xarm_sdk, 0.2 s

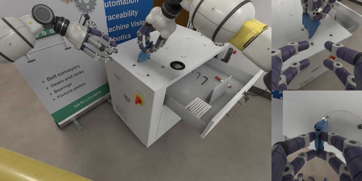R 917 184 985, 24 43 -87, -30 -82 -49, 0, tips 29 -12 235, 29 14 235, -29 11 235, -29 -13 234. L 805 366 981, 35 -74 -58, -90 -43 0, 40, tips 29 33 235, 29 -33 234, -29 -33 234, -29 33 235. Camera 149 23 1400, 67 20 -71, 29 -96 0
right.set_servo_cartesian([916.7, 183.5, 985.4, -150.5, -3.7, -22.1])
right.set_gripper_position(0)
right.move_thumb(28.6, -11.6, 234.7)
right.move_index(29.5, 13.9, 235.3)
right.move_middle(-29.5, 11.5, 234.7)
right.move_ring(-29.5, -12.7, 234.3)
left.set_servo_cartesian([805.4, 366.4, 980.9, 179.9, -54.8, -64.5])
left.set_gripper_position(170)
left.move_thumb(29.4, 33.0, 234.8)
left.move_index(29.5, -33.0, 234.4)
left.move_middle(-29.5, -32.9, 234.4)
left.move_ring(-29.5, 32.9, 235.0)

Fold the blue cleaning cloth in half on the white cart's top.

right.set_servo_cartesian([925.2, 193.4, 985.8, -148.3, -1.7, -29.7])
right.move_thumb(29.4, 8.7, 225.0)
right.move_index(29.5, -16.2, 220.7)
right.move_middle(-29.5, -16.8, 220.6)
right.move_ring(-29.5, 14.5, 221.0)
left.set_servo_cartesian([805.4, 366.2, 980.9, 179.9, -54.8, -64.5])
left.move_thumb(29.4, 33.0, 234.9)
left.move_middle(-29.5, -32.6, 234.3)
left.move_ring(-29.5, 32.6, 234.9)
